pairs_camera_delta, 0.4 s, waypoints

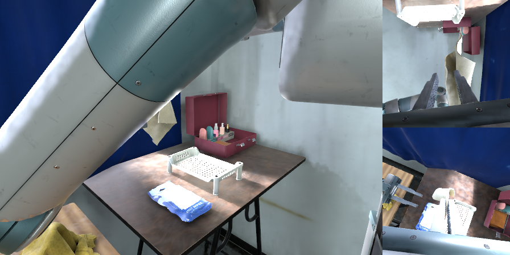R -112 -233 803, -30 86 42, 49 -23 84, 6. L -171 -12 750, 68 -19 70, -73 -9 68, 40. Base. Camera 461, 1 -96 -27

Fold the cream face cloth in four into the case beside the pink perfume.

R: position x=+0 y=+0 z=+0 grip=+1 | L: position x=+23 y=-5 z=+23 grip=-3 | base forward=+0 left=+0 turn_left=+0.0
